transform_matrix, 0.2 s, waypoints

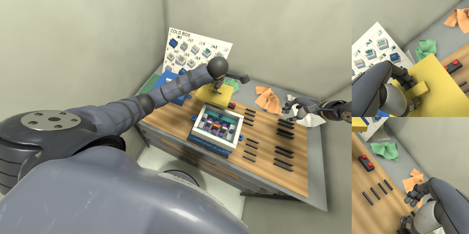R 596 -289 200, 0 0 -100, 94 35 0, 25, tips 15 27 124, 24 67 125, 7 67 125, -10 40 66, -21 39 59. L 599 50 199, -1 -2 -100, -100 -1 1, 19, tips 15 -29 124, 24 -63 125, 6 -63 125, -10 -40 58, -21 -40 53. Base. Camera 110 30 684, 44 23 -87, 45 -89 0
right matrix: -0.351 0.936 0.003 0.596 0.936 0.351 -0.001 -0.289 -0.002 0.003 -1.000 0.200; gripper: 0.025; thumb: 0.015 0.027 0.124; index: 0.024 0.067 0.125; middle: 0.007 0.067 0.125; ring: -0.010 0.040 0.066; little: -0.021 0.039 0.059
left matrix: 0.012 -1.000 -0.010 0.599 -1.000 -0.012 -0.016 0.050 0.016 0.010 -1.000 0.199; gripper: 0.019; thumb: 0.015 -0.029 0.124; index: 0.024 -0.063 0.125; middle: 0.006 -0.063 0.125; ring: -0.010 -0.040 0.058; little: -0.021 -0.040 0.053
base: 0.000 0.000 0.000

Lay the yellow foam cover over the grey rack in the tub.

right matrix: -0.351 0.936 0.004 0.595 0.936 0.351 -0.001 -0.288 -0.002 0.004 -1.000 0.201; thumb: 0.016 0.027 0.124
left matrix: 0.012 -1.000 -0.023 0.550 -1.000 -0.011 -0.022 0.023 0.022 0.023 -0.999 0.201; gripper: 0.004; thumb: 0.016 -0.046 0.120; index: 0.023 -0.053 0.122; middle: 0.006 -0.055 0.122; ring: -0.010 -0.041 0.057; little: -0.021 -0.041 0.051
